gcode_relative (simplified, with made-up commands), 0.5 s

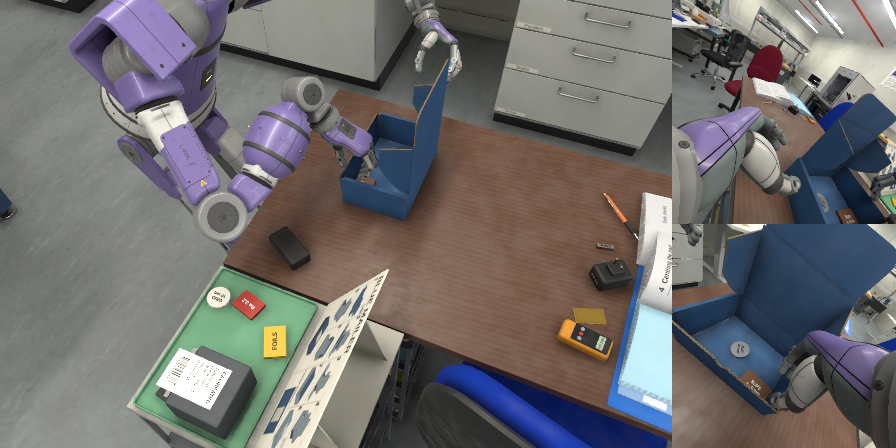R 397 -1 853, -5 1 -100, 98 19 -5, 31, tips 15 24 125, 21 70 125, 4 70 125, -13 70 121. L 460 324 892, 3 -91 -41, -100 -4 1, 52, tips 15 -14 124, 21 -81 126, 4 -80 125, -12 -81 122. Base. Camera 768 -765 1771, -29 52 -80, 90 44 -4

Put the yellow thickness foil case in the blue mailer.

T1 G91 G1 X-5.0 Y-97.1 Z-3.0 A-0.1 B0.9 C4.8 S31.3
T2 G91 G1 X0.0 Y0.0 Z0.0 A0.0 B0.0 C0.0 S51.7
